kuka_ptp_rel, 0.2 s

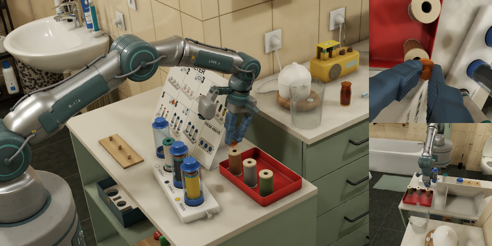R joints -23 66 51 2 78 -85, 654 270 918, -25 -8 -96, -92 -29 26, 14. Torso joints 245. Base. Camera 394 -1164 1838, 7 86 -50, 99 -14 -10

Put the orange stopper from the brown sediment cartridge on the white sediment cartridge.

PTP_REL {A1 -1.55, A2 -6.67, A3 9.38, A4 0.42, A5 -2.75, A6 1.31}
GRIP(0.0)
